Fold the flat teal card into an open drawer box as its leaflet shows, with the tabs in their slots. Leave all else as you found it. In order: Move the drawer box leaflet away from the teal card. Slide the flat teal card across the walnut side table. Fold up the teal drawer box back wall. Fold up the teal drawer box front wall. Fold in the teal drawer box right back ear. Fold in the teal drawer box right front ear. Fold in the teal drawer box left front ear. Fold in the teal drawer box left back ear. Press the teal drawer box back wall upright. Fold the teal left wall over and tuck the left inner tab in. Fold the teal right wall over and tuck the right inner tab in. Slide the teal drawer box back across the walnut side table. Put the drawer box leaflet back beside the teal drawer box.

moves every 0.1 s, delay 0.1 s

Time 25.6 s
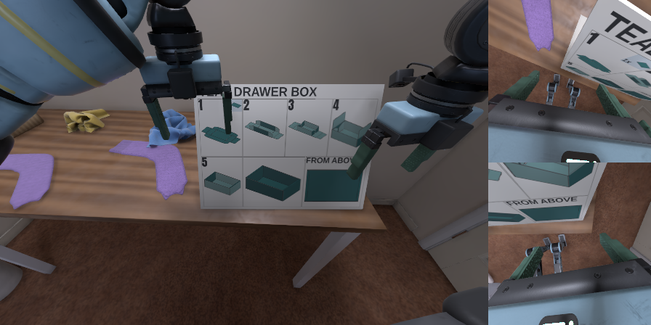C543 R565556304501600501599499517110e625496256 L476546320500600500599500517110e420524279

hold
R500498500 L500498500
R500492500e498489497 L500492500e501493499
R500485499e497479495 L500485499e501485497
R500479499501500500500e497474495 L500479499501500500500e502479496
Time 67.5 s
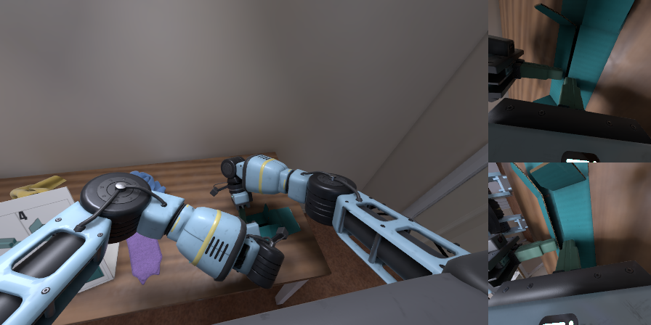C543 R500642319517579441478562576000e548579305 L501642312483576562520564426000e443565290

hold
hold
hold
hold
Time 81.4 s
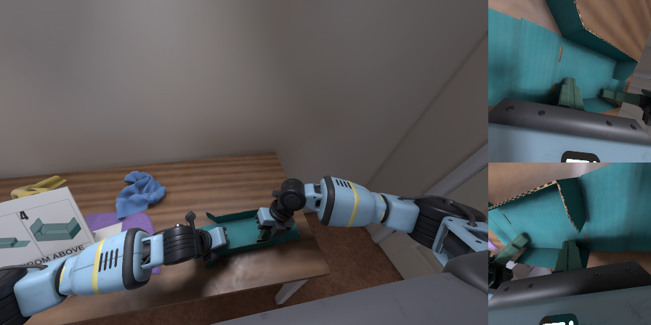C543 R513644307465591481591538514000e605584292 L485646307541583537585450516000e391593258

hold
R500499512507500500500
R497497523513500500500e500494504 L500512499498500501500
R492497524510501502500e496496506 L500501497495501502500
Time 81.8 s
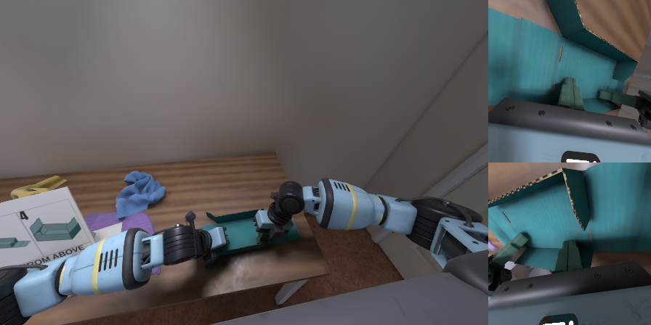C543 R512644308465592484591538515000e605584292 L485646307541583537585450516000e391593258

R489502517503501503500 L500487494491503502500
R492511509500500502500 L500474492491504501500
R497517502 L499467490491504501500e497476513
R500515499 L499471479487505502500
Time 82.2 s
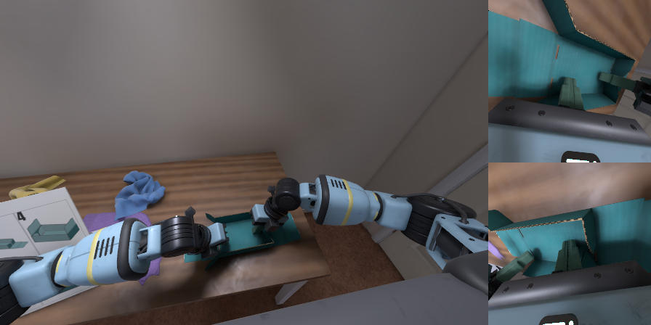C543 R509644315462592492590539518000e602584293 L485640304541587528586453518000e390588261

L497479470483506502500
L494494463481507501500
R500514498 L492508462483507501500
L492528473489504501500
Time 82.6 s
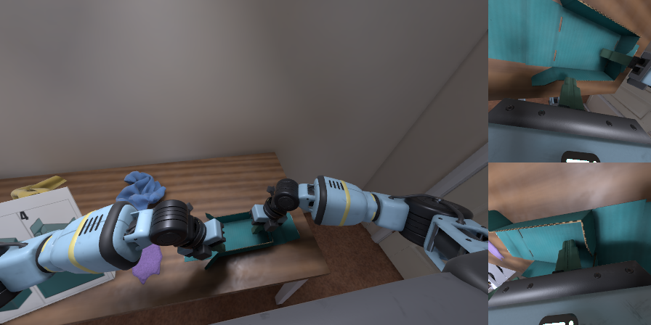C543 R509646316461592493590539518000e602584294 L483631293541591505589459521000e388582264

L490541491e496513487
L479532507e489504487
L469514518e484494488
L474512524e490495494
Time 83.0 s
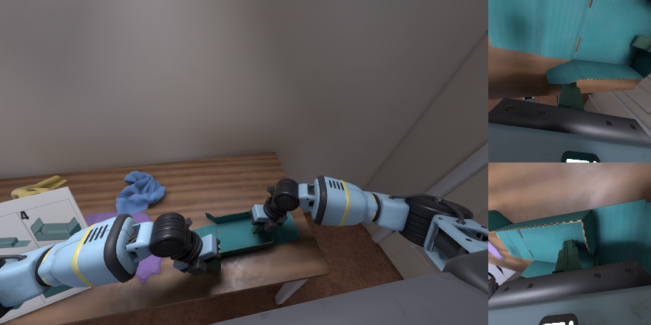C543 R509646316461592493590539518000e601585294 L478642287540591495590462521000e385585260

R500514498 L488502525500500499500
L498500524
L502499524
L508497521
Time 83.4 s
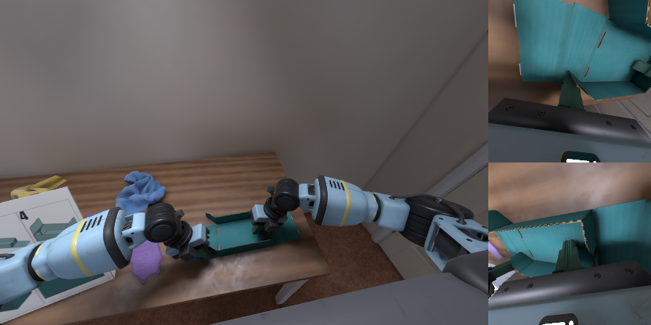C543 R509645316461592493590539518000e602584294 L471645296541591494590461521000e384583259

L514495516
L519495511
L521495508
L523499504
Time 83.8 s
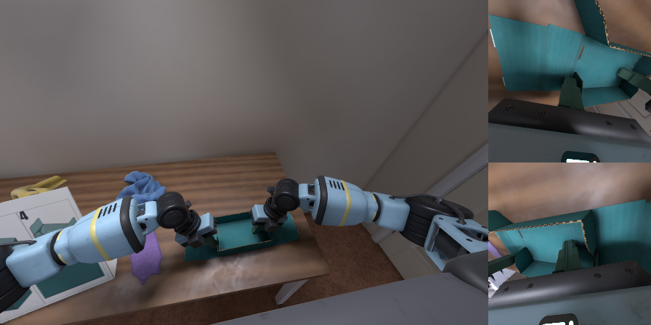C543 R509645316461592493590539518000e602584294 L477644302540591494590462521000e390584265

L524504500
L523508495e515505508
L520508493
L511505495
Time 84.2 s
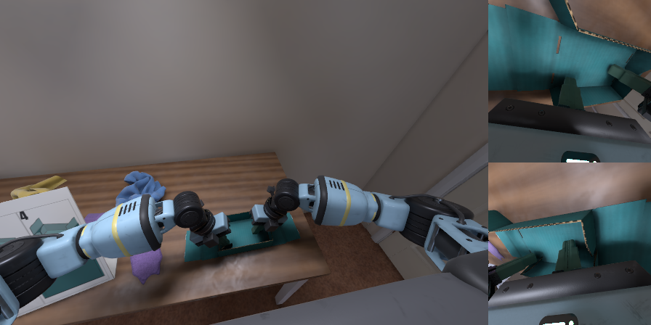C543 R509645316461592493590539518000e602584294 L487644302540591494590462522000e397586269

hold
L500501501
hold
L497500502501500500500
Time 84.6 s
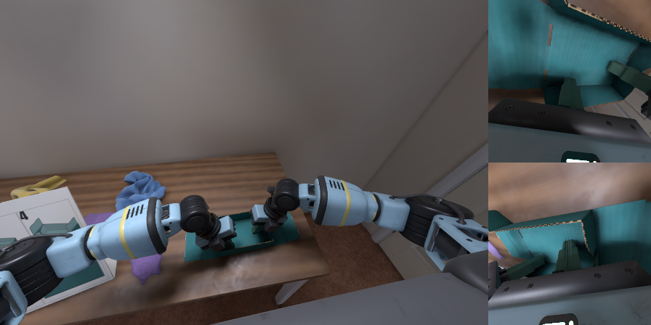C543 R509645316461592493590539518000e602584294 L490646301540591495590461521000e399587270

L484498508507499502500
L471494516514498503500
L470486520517498503500
L477478523516498503500
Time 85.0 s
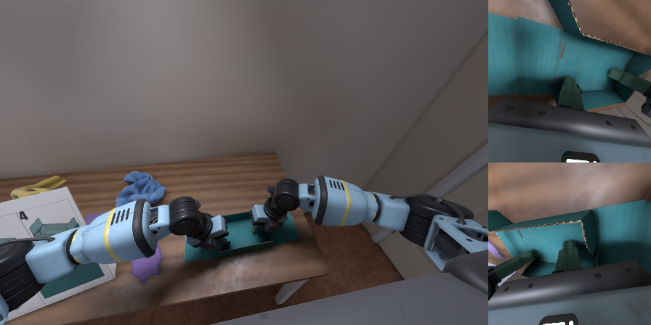C543 R509645316461592493590539518000e602584294 L482643305538592508591462518000e394585267

L485469527510499502500
L490465530
L492478531e502483511
L494495530e506491510
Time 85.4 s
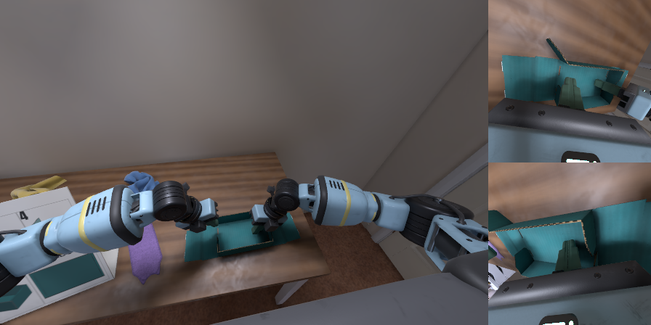C543 R509645316461592493590539518000e602584294 L475630316535591520591461514000e389578267

L494503529e508497508
L494507527e508500506
L493524522e508508502
L491541513e506516497
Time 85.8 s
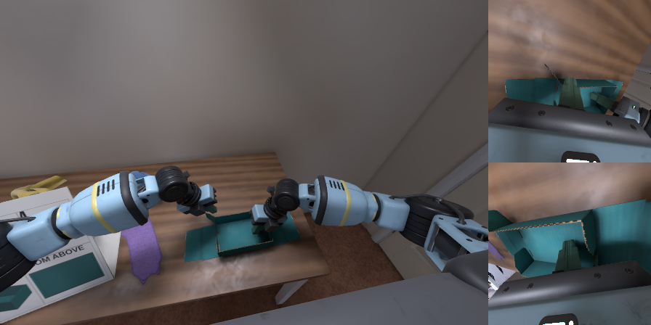C543 R509645316461592493590539518000e602584294 L473632328535591520591462514000e392576271

L484536494
L478521478
L485513471
L495511472
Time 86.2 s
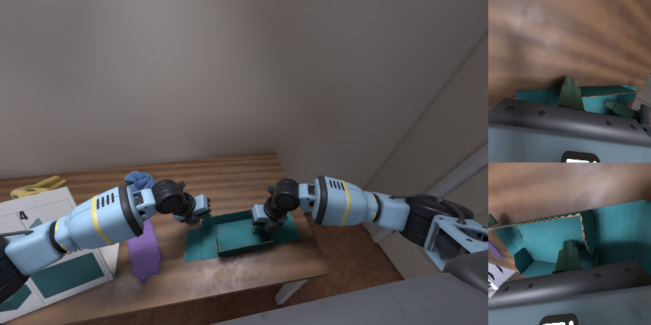C543 R509645316461592493590539518000e602584294 L466643324536591521591461514000e389580266

L505508477
L510505479
L515499485
L519495492
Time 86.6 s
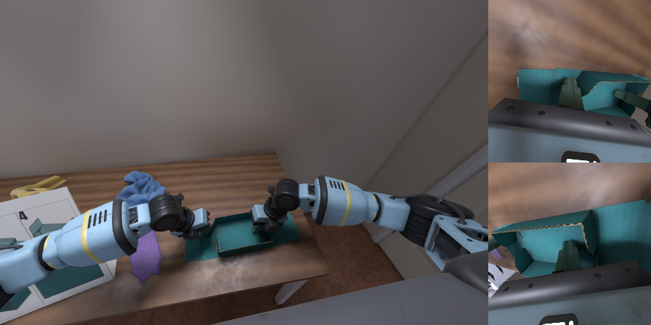C543 R509645316461592493590539518000e602584294 L469645314535591520591462514000e386582261

L522494498e512500511
L523495503e515499513
L522499507e518502513
L521505510e519505512
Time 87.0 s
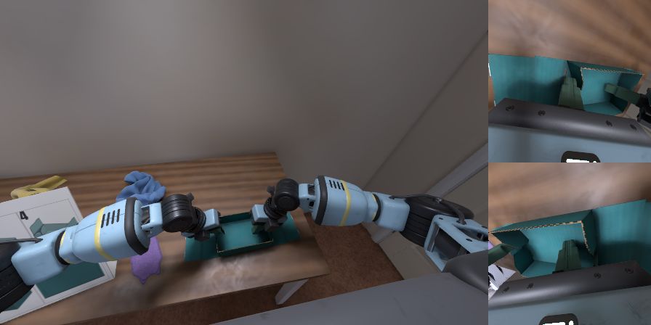C543 R509645316461592493590539518000e602585294 L478643314535591520591462514000e391583266

L519508514
L515508517
L508505511
L503503504
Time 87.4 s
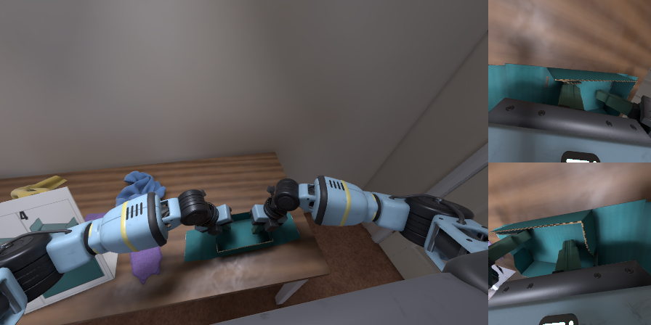C543 R509645316461592493590539518000e602584294 L485645319535591520591462514000e399585270

L500501501
hold
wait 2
L500501502
L500502503
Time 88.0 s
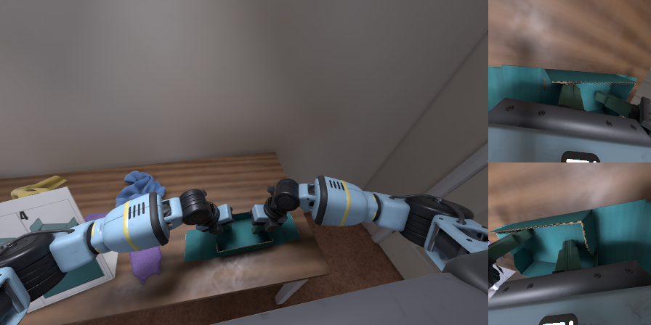C543 R509645316461592493590539518000e602584294 L486646319535591520591462514000e400585271

hold
hold
hold
L502499486492500500500
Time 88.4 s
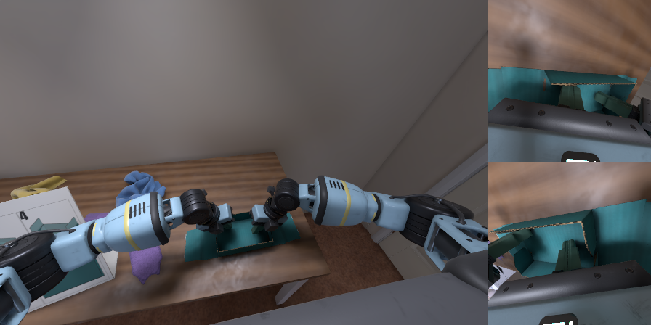C543 R509645316461592493590539518000e602584294 L486646320535591520591462514000e400585271

L503494474486501500500
L502476485489501500500
L498460506e498478511
L495465527
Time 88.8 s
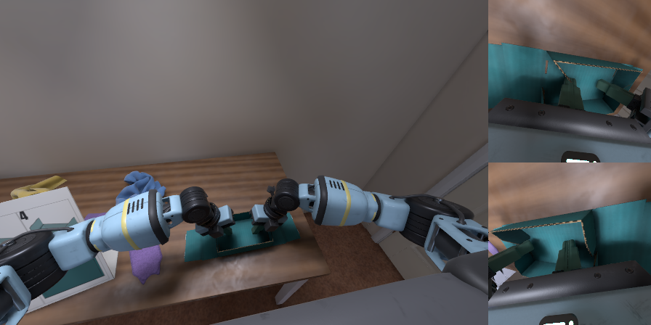C543 R509645316461592493590539518000e602584294 L487641313535593508591464518000e400584272

L492480541
L492498542
L493508536
L496515518
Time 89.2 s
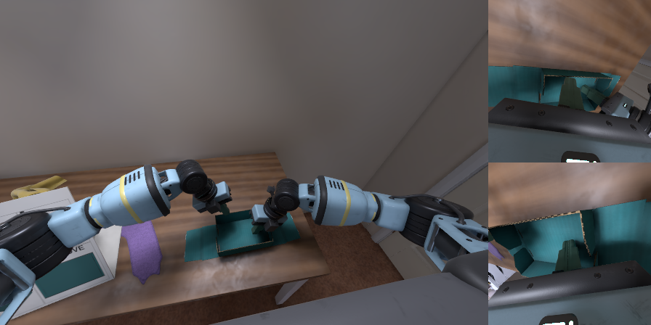C543 R509645316461592493590539518000e602584294 L484631327535593507591464518000e403577277

L500516500
L503511487
L503503482e492501496
L502490489
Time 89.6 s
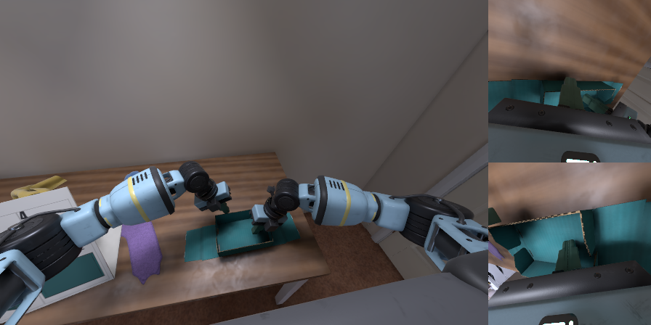C543 R509645316461592493590539518000e602584294 L484637329535593507591464518000e405580277

L501481496
L503485488
L504494479
L504499474
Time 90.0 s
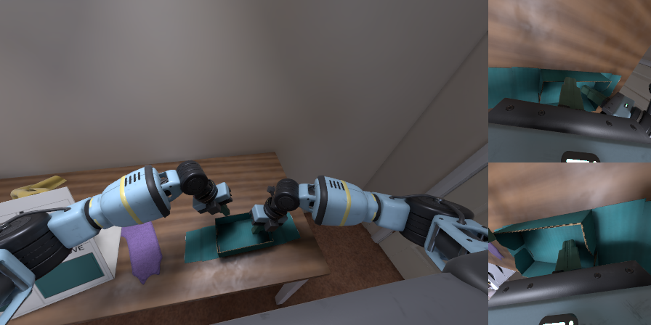C543 R509645316461592493590540518000e602584294 L485631324535593507591464518000e402577276

L505499472
L507500462e492503494
L510502453e492504493
L508503458
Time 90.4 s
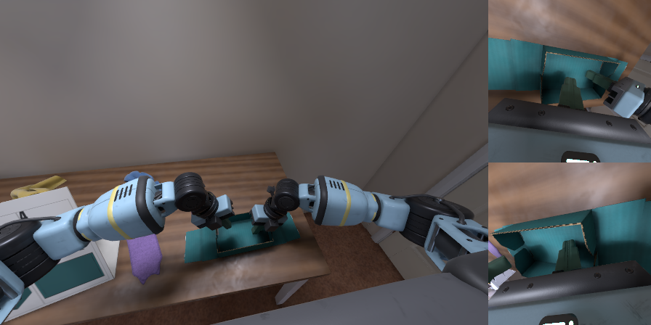C543 R509645316461592493590540518000e602584294 L487630310535593507591464518000e398579273

L506503469
L505504473
L505505476
L503512484
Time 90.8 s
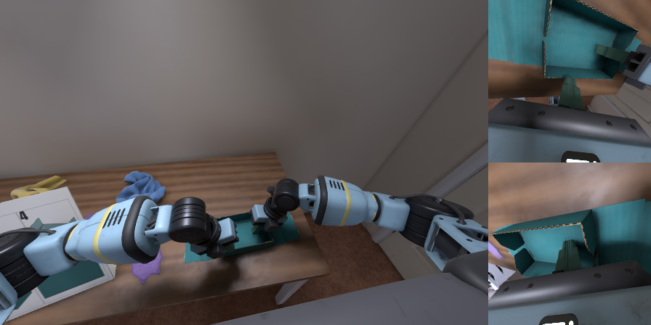C543 R509645316461592493590539518000e602584294 L491631293536593507591464518000e397582271

L502518493
L498514509
L495504521
L491490516
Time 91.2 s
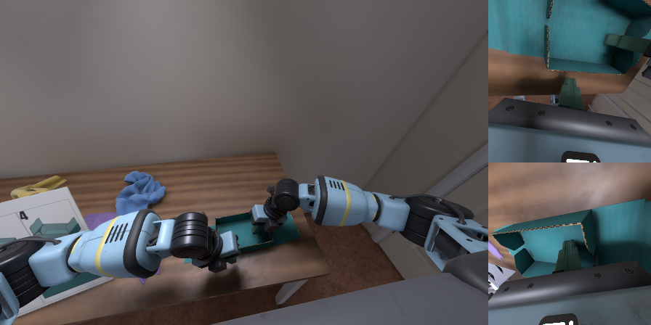C543 R509645316461592493590539518000e602584294 L491637290535593507591464518000e397585269

L486480504500500501520e489484502
L472481503499500505500e483479499
L460488507498500508535e480479495
L455497511498500510500
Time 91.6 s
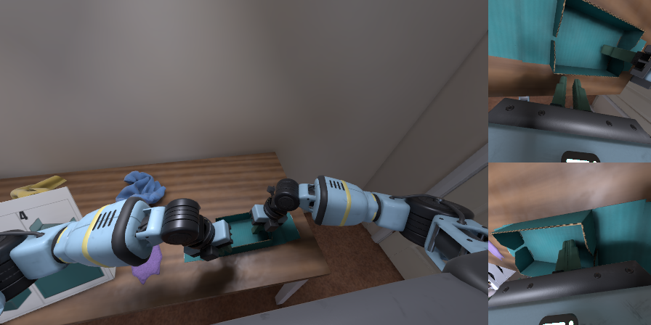C543 R509645316461592493590540518000e602584294 L484630294533594506593467519020e392579269

L455505514498500511527
L457515516497500511500
L461523517497500510510
L470532514498500510500
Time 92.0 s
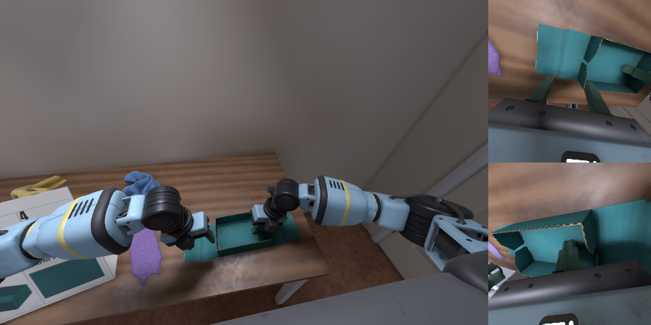C543 R509645316461592493590540518000e602584294 L465632299518598503596482519061e385574266

L479536510498500510500
L489525506499500507500
hold
hold
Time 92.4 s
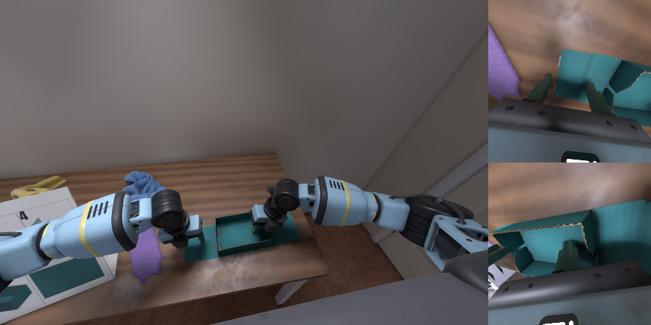C543 R509645316461592493590540518000e602584294 L455644303505600500598495520065e387577266

hold
hold
L499507501e500499500
L499513500e500502500
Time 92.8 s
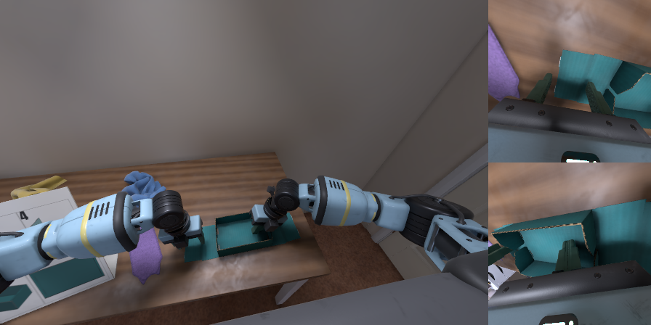C543 R509645316461592493590540518000e602584294 L455645303504600501598496520065e387577266

L499510500
hold
hold
L505503501500504499500
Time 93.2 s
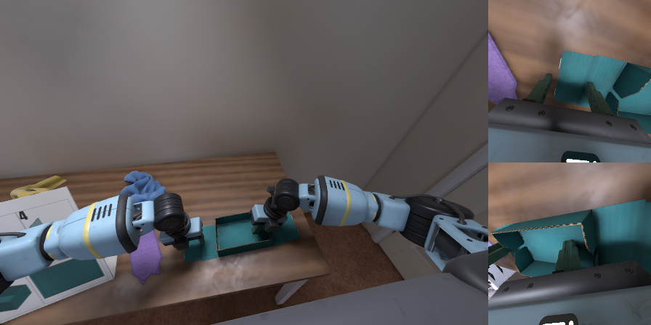C543 R509645316461592493590540518000e602584294 L455647303504600501598496520065e387577266

L509503501500508499500
L512502502500507498500
L512502503
L508502503
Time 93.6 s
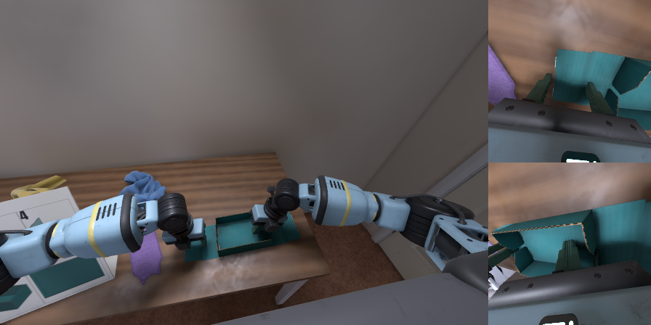C543 R509645316461592493590539518000e602584294 L457647303503600500599497512066e389577268

hold
hold
L505501502508501497500
L505499503515500497500
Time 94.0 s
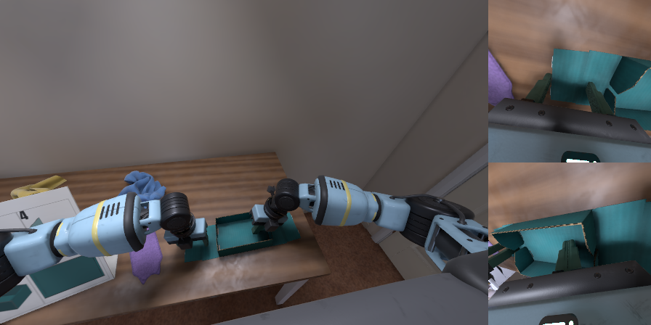C543 R509645316461592493590539518000e602584294 L458647303503600500599497513067e390577268

L505499504514494497500
L505499505510489496500
L505497504506492492500
L505494503502498488500
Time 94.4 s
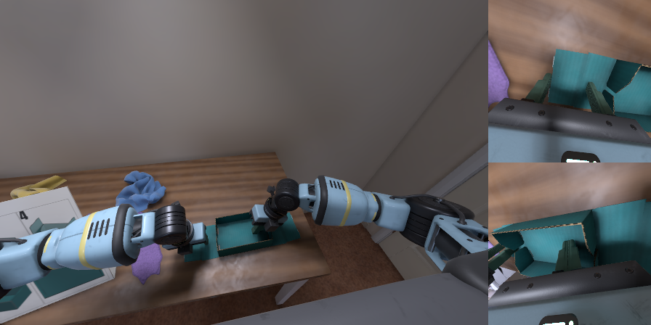C543 R509645316461592493590539518000e602584294 L458646304503598519598493520067e387579265

L506489502499501486500
L506485502497503487500
L507484502496504488500e490489494
L508483502495505488500
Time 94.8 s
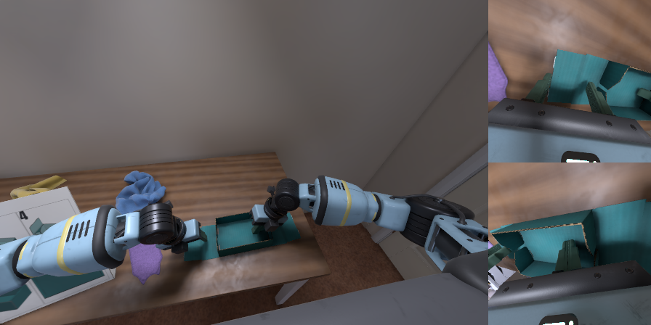C543 R509645316461592493590539518000e602584294 L458642304518597518595479521066e381577259

L508483502494505487500
L506483502494504486500
L507482503498502484500
L508483503501501482495
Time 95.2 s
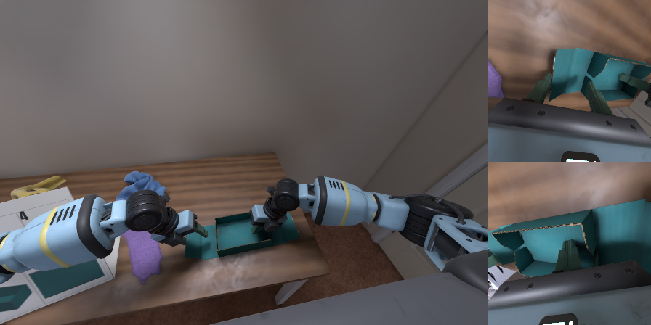C543 R509645316461592493590540518000e602584294 L461635304536593508591464517065e378574257

L509485502503500482500
L509487503503500483481
L514488504503500483500
L519489506503500484493
